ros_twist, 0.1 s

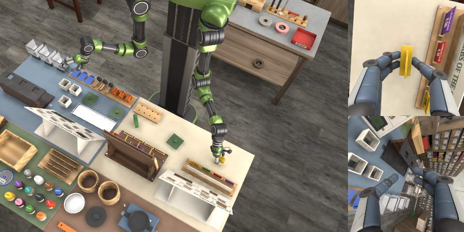R 444 -526 1057, 66 -55 -50, 38 -32 86, 32, tips 0 -25 145, 12 23 146, -12 24 147. L 411 564 876, -4 34 -94, 99 10 0, 19, tips 0 18 146, 12 -18 147, -12 -18 147. Base. Camera 1207 522 2602, -46 -18 -87, -48 87 8

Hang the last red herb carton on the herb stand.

right_twist: {linear: {x: 0.000, y: 0.000, z: 0.000}, angular: {x: 0.00, y: 0.00, z: 0.00}}
right_gripper: {position: 0.032}
right_thumb: {thumb_x: 0.000, thumb_y: 0.000, thumb_z: 0.000}
right_index: {index_x: 0.000, index_y: 0.000, index_z: 0.000}
right_middle: {middle_x: 0.000, middle_y: 0.000, middle_z: 0.000}
left_twist: {linear: {x: -0.002, y: -0.007, z: -0.002}, angular: {x: 0.00, y: 0.00, z: 0.00}}
left_gripper: {position: 0.003}
left_thumb: {thumb_x: 0.000, thumb_y: -0.041, thumb_z: -0.021}
left_index: {index_x: 0.000, index_y: 0.036, index_z: -0.010}
left_middle: {middle_x: 0.000, middle_y: 0.027, middle_z: -0.010}
cmd_vel: {linear: {x: 0.000, y: 0.000}, angular: {z: 0.00}}
